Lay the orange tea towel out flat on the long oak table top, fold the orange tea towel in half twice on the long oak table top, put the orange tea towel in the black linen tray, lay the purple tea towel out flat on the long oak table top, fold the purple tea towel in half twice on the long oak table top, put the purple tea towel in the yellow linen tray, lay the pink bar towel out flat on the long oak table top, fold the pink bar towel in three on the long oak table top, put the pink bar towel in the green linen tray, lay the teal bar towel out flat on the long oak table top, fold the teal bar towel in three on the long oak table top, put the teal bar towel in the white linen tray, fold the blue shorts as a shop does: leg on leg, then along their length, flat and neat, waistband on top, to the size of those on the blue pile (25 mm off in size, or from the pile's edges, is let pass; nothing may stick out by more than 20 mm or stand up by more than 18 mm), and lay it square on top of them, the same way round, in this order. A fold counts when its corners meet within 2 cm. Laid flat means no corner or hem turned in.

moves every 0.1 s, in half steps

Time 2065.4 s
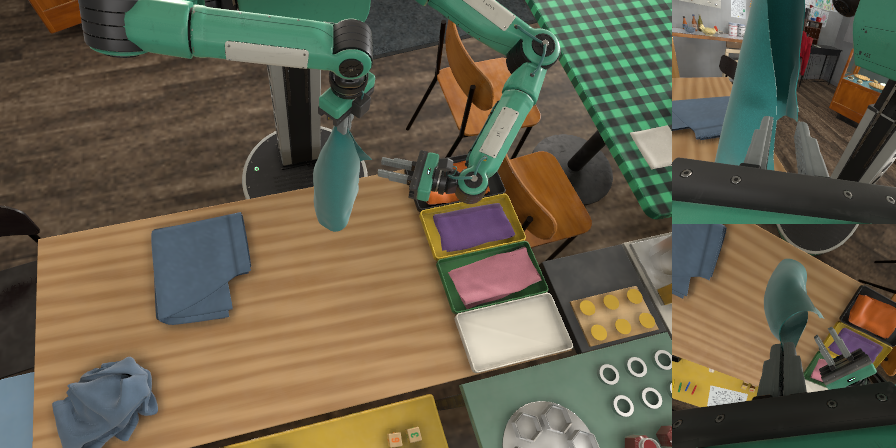C566 R512698387500600500566500575002e420635394 L537741391406514532532500595024e630711454

hold
hold
hold
hold
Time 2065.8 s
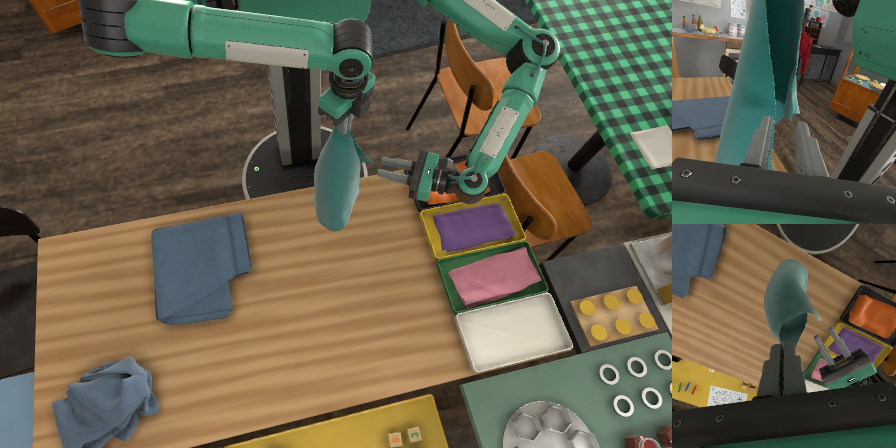C566 R512698387500600500566500575002e420635394 L537741391406514532532500595024e630711454

hold
hold
hold
hold
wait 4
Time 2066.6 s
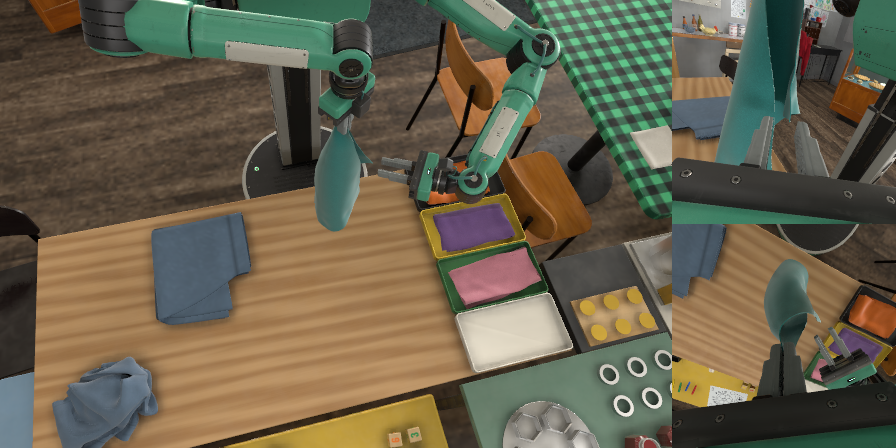C566 R512698387500600500566500575002e420635394 L537741391406514532532500595024e630711454

hold
hold
hold
hold
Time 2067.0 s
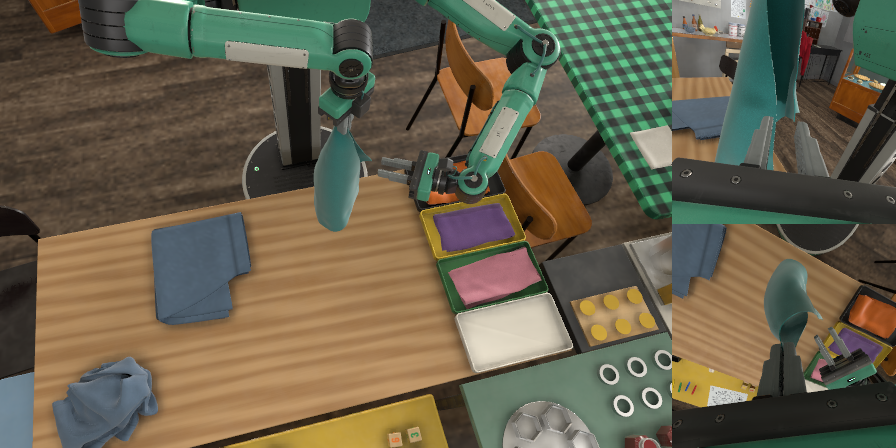C566 R512698387500600500566500575002e420635394 L537741391406514532532500595024e630711454

hold
hold
hold
hold
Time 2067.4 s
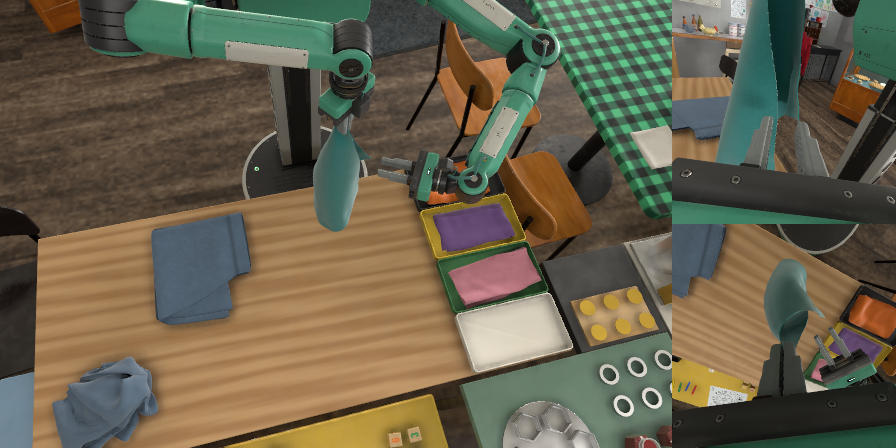C566 R512698387500600500566500575002e420635394 L537741391406514532532500595024e630711454

L495498510500504500506
L492498515500508500500
L492498517500510500500
L490498517498510500500
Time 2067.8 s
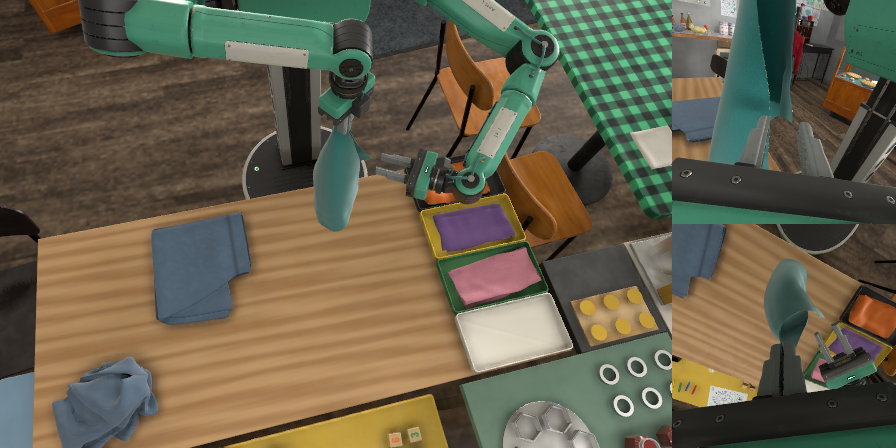C566 R512698387500600500566500575002e420635394 L536741393408514537537500593030e629711453

L484500515
L479500512500502500500
L477500512
L477502512
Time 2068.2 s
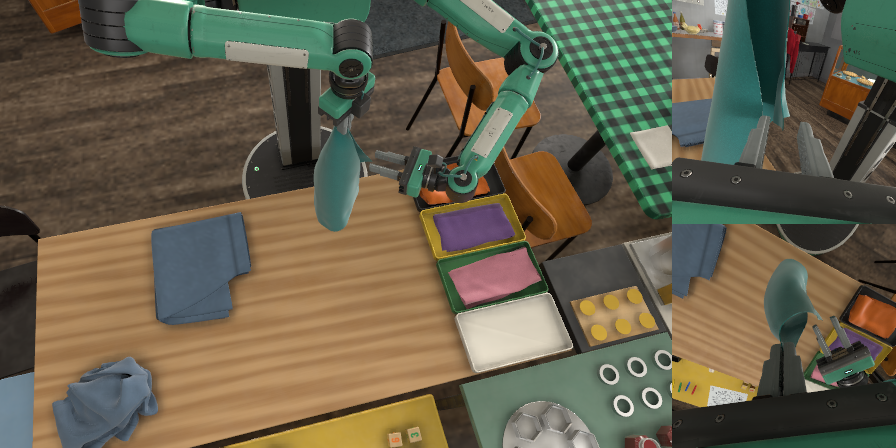C566 R512698387500600500566500575002e420635394 L532741396409514538539500592030e629712453

L477502510
L475502510
L477502510
L479502510
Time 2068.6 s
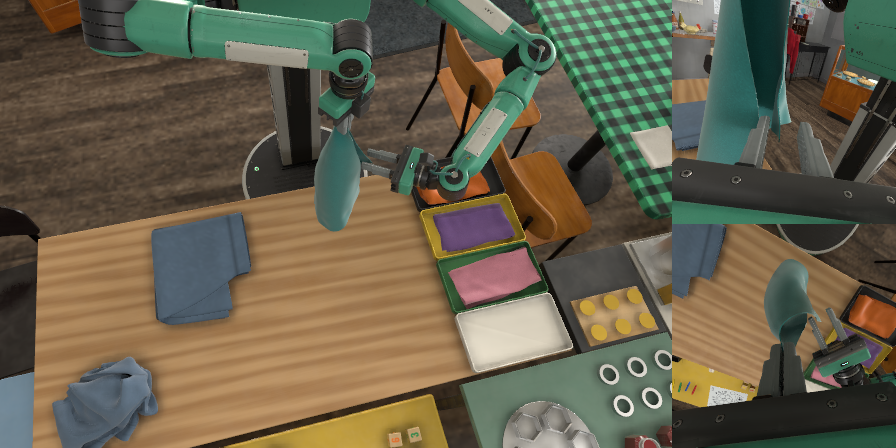C566 R512698387500600500566500575002e420635394 L527742397409514538539500592030e628713452

L485500509
hold
hold
hold
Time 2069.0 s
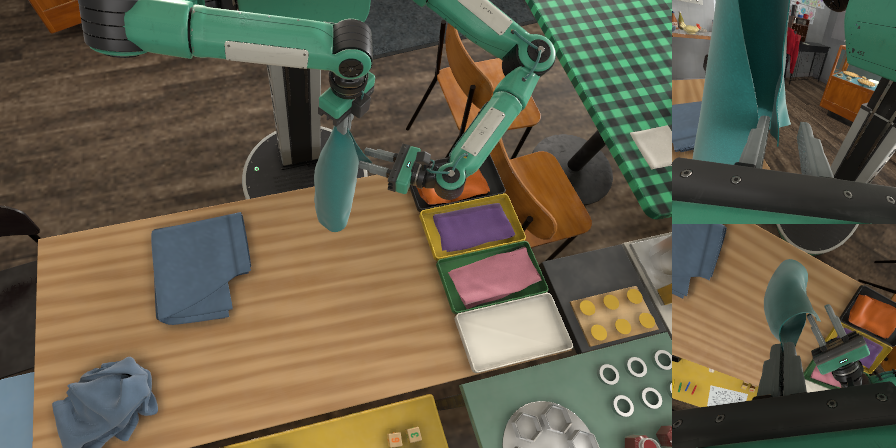C566 R512698387500600500566500575002e420635394 L526742398409514538539500592030e628713452

hold
hold
hold
hold
hold
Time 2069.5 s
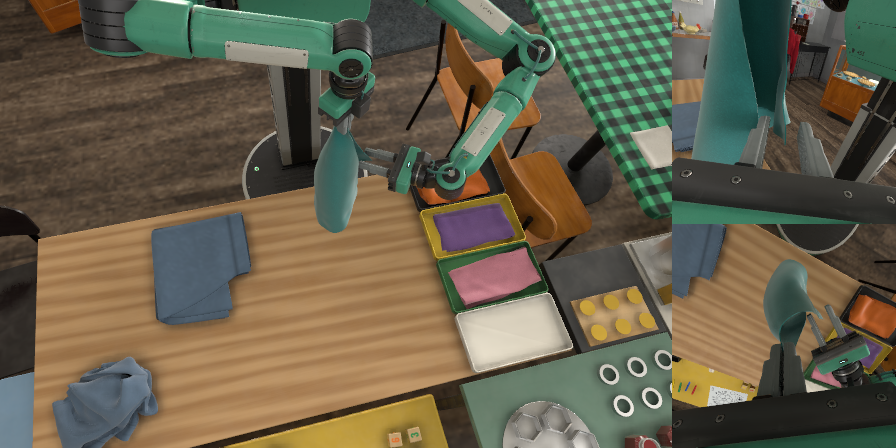C566 R512698387500600500566500575002e420635394 L526742398409514538539500592030e628713452

hold
hold
hold
L498498502500500500497
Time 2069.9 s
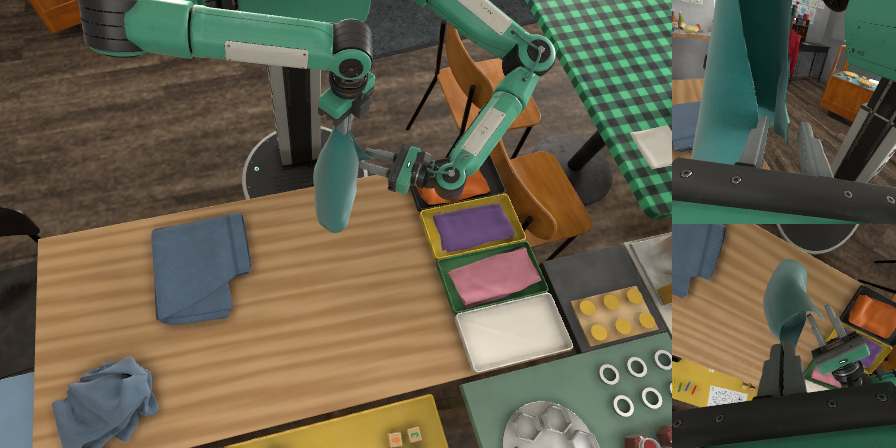C566 R512698387500600500566500575002e420635394 L526742398409514538539500592030e628713452

hold
hold
L498500502500500498497
hold
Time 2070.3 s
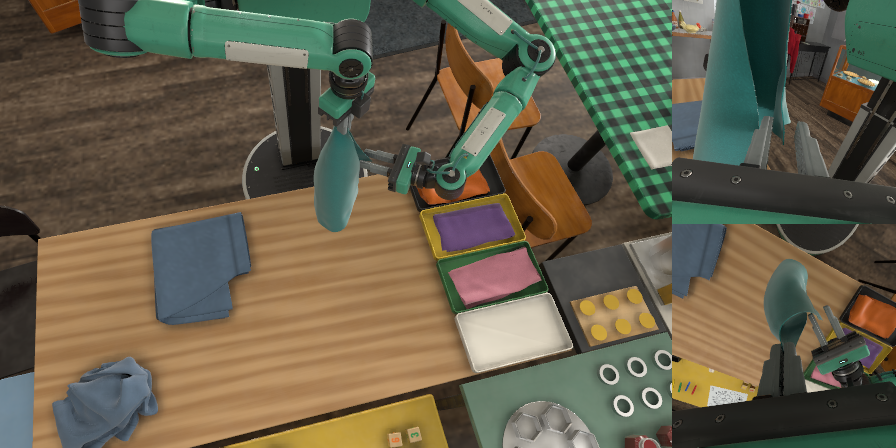C566 R512698387500600500566500575002e420635394 L526742398409514538539499592024e628713452

L498498502500500500497
hold
L498498502500500500497
hold
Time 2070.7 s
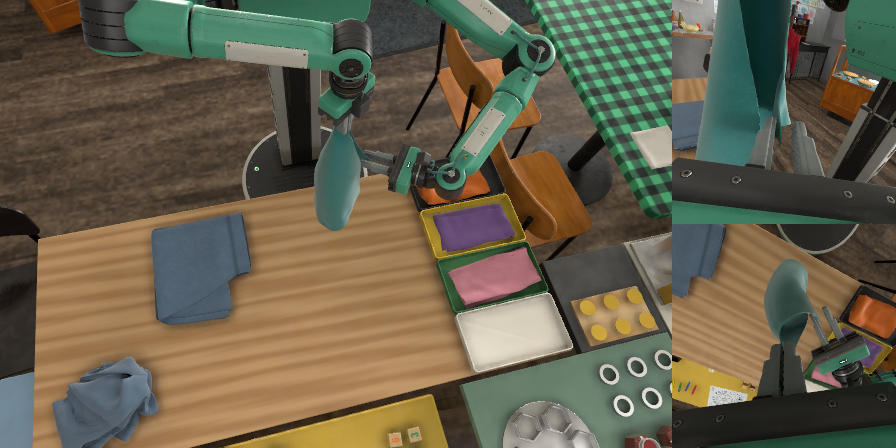C566 R512698387500600500566500575002e420635394 L526742398409514538539499592018e628713452

L498498502500500500497
hold
L498498502498500500497
hold
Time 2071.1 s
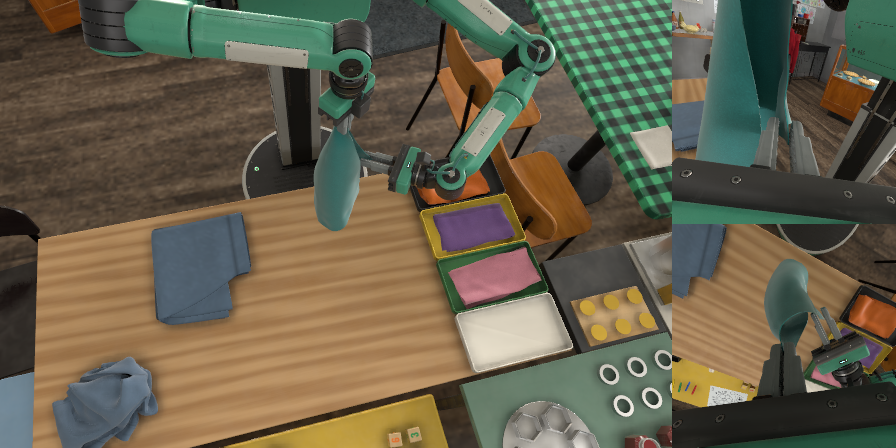C566 R512698387500600500566500575002e420635394 L526742398409514538539500592012e628713452

L498498504500500500497
hold
L498498502500500500497
hold
